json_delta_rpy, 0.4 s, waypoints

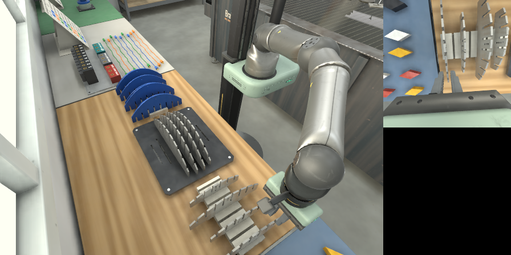R 598 -451 130, 0 -6 -100, -100 -1 0, 16. Base. Camera 662 -721 674, -59 32 -74, 49 87 -2

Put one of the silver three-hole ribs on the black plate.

{"arm": {"position": {"x": 0.3, "y": -59.0, "z": -29.7}, "rotation": {"roll": -15.7, "pitch": -0.2, "yaw": 0.0}}}
